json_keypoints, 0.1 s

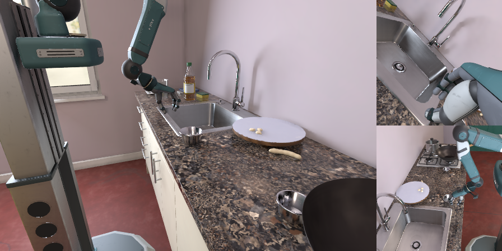R 397 70 118, 18 3 -98, 97 15 19, 29, tips 15 24 125, 21 68 125, 4 68 125. Camera 194 -773 371, 31 88 -36, 94 -33 -1
{"arm": {"points": [375.6, 65.8, 235.5, 373.9, 66.2, 113.1, 421.0, 73.5, 122.1], "thumb": [15.1, 24.5, 124.6], "index": [21.1, 67.8, 125.5], "middle": [4.2, 68.1, 125.5]}}

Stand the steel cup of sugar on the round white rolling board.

{"arm": {"points": [405.8, 31.8, 255.7, 395.4, 31.5, 134.1, 439.7, 33.7, 138.5], "thumb": [15.2, 25.5, 124.6], "index": [21.1, 66.8, 125.5], "middle": [4.2, 67.1, 125.5]}}
